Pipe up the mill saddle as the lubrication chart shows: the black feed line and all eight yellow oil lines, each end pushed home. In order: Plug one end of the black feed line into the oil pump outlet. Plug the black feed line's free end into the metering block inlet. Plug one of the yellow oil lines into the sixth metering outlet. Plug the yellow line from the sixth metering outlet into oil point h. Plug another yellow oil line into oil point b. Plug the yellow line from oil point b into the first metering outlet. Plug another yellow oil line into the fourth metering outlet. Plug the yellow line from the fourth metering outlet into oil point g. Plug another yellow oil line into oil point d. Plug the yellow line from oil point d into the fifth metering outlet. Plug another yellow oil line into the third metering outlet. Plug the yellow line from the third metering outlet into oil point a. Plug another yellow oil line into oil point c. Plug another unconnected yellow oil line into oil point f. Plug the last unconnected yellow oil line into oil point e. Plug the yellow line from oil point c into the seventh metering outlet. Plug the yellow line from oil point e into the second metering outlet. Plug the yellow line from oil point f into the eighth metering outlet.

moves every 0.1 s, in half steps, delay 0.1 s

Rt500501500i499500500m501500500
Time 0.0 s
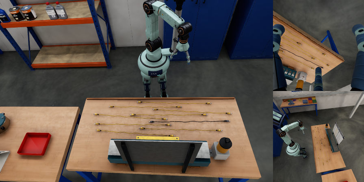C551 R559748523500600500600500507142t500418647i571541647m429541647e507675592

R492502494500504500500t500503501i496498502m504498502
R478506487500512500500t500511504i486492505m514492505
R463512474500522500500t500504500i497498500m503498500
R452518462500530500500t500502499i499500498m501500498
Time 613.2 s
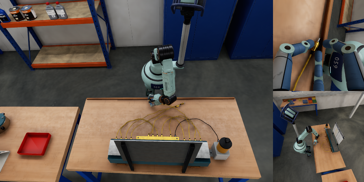C551 R494823479443567547529463588021t500481647i516510646m484509647e523703488

R499512503499498496500
R496512495500492500500
R492506490501486502500m496503501
R490502484501480504500m497502501
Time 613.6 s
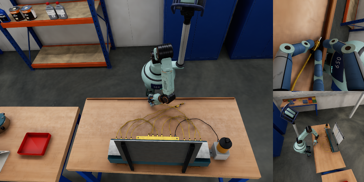C551 R494825479445571544527465590020t500481647i516510646m486508646e523703489

R487500481501476504500m499501500
R486500480503474503500
R489500481503474503500m501500500
R491502486501480504500
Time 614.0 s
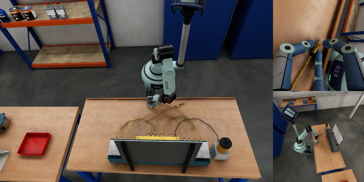C551 R491825475436568535512463592022t500481646i516510646m483510646e524703488

R492502490499488504500
R496500495501494502500
R499500498
hold
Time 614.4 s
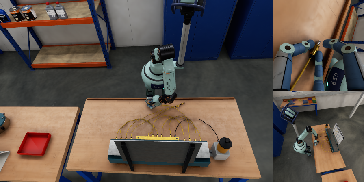C551 R490826473431567529503463593021t500482646i516510646m484510647e525704488

hold
hold
R504502501501488502500
R508504504501476504500
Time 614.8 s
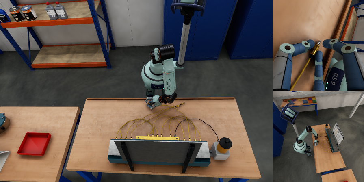C551 R490826473431567529503463593021t500482646i516510646m484510647e525704488

R510506505499472504500t500499501
R510506503501472504500
R504506501501482502500t500497502m499499500
hold
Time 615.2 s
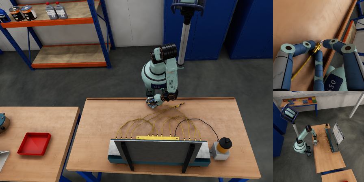C551 R491826473425564516486462591019t500484645i516510646m485510646e529703489

R500506500t500501502i496498500m502497501
Rt500501501
Rt500501501i496497500m502497500
Rt500500499i498498499m502496498
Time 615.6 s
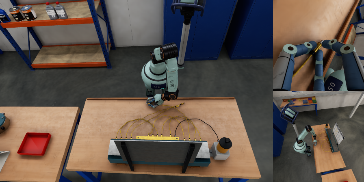C551 R491826473424564513484462591014t500487646i514508647m487510647e530703489

Rt500501499i497498498m503495497
hold
Rt500503500i497498498m504495498
hold
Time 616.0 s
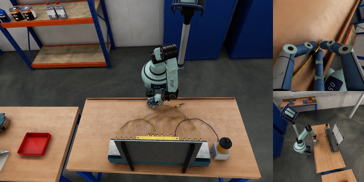C551 R491826473424564513484462591010t500488645i510506645m488509646e530703489

hold
hold
hold
R499496503
R499488503503500501500
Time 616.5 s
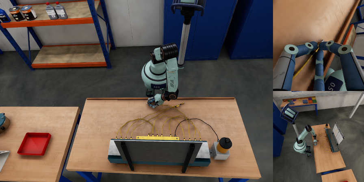C551 R492826473424564513484462591008t500489645i509505644m489510646e530703489

R501480508502498506500t500502499i500501501m503494498
R505476519501498508500t500502499i501501501m502495498
R512480549502498510500
R515490571502498510500m503496498
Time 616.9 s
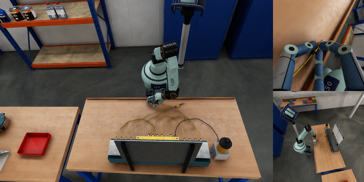C551 R492823475422561513484461591009t500488646i509505644m488508647e530701492

R512500557501498508500
R507506531503498508500
R502510512
R499512504
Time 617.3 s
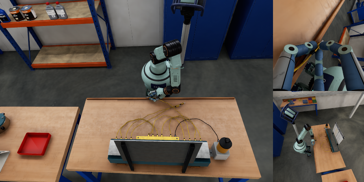C551 R494822487418556512485459590009t500488646i509506645m488508646e536701493

R500512500
R500512500
hold
hold
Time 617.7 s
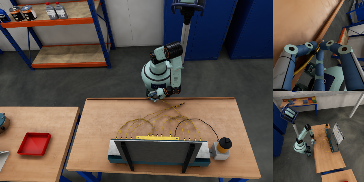C551 R494823487418555512485459590008t500489645i509506645m489510646e537703491

Rm503494498
Ri499499500
Rt500502499i498499499m504493497
R500494500
R500480494t500503499m505493497
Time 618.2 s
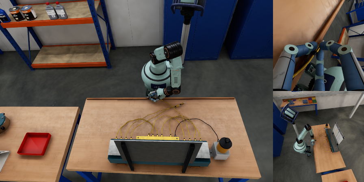C551 R494823487418555512485459590008t500489645i509505645m489510646e537703491

R501464474500492500500t500503499m504494498
R503460450501486502500t500502499i502501501m502496499
R500466436501482502500
R497474429501478502500
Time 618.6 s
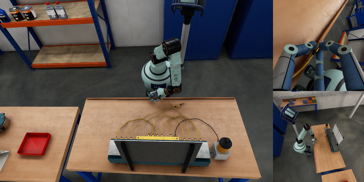C551 R495816479417555506479458588009t500488646i509505644m489509646e534698496

R497482427499476503500
R498484424499476503500
R497482427499476504500t500504499i499499500m503496498
R494480432499476504500t500504498i498499499m504495497
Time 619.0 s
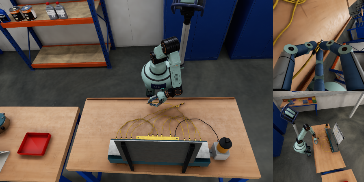C551 R494812462416554492465458584010t500487646i510506645m489509647e532697497

R492484443499472503500t500505498i497498499m505495497
R492488454498468501500t500506498m506494497
R489492459496468501500i498499499
R488496462497468503500t500505498m505494497
